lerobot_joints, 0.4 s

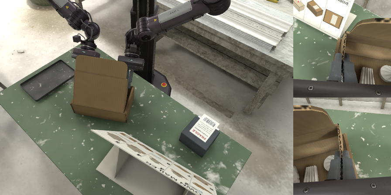R joints 76 44 -120 109 1 -64 118, 552 -145 962, 82 -5 -57, -11 -99 -8, 2. L joints 77 28 -116 103 -25 -69 143, 554 67 962, 82 4 -57, 10 -99 7, 2. Torso joints 849. Base. Camera 1128 254 1690, -59 -10 -80, -21 98 3
{"right_j1.pos": 75.6, "right_j2.pos": 43.9, "right_j3.pos": -120.0, "right_j4.pos": 109.3, "right_j5.pos": 1.2, "right_j6.pos": -64.3, "right_j7.pos": 117.7, "right_grip.pos": 2, "left_j1.pos": 76.7, "left_j2.pos": 28.4, "left_j3.pos": -115.7, "left_j4.pos": 103.1, "left_j5.pos": -25.2, "left_j6.pos": -69.2, "left_j7.pos": 143.0, "left_grip.pos": 2, "t1.pos": 849.1, "forward.pos": 0.0, "left.pos": 0.0, "turn_left.pos": 0.0}

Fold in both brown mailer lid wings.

{"right_j1.pos": 78.8, "right_j2.pos": 44.5, "right_j3.pos": -124.4, "right_j4.pos": 111.8, "right_j5.pos": 4.3, "right_j6.pos": -64.8, "right_j7.pos": 114.9, "right_grip.pos": 27, "left_j1.pos": 76.7, "left_j2.pos": 28.6, "left_j3.pos": -115.8, "left_j4.pos": 103.1, "left_j5.pos": -25.1, "left_j6.pos": -68.8, "left_j7.pos": 143.0, "left_grip.pos": 0, "t1.pos": 849.1, "forward.pos": 0.0, "left.pos": -0.1, "turn_left.pos": 0.0}
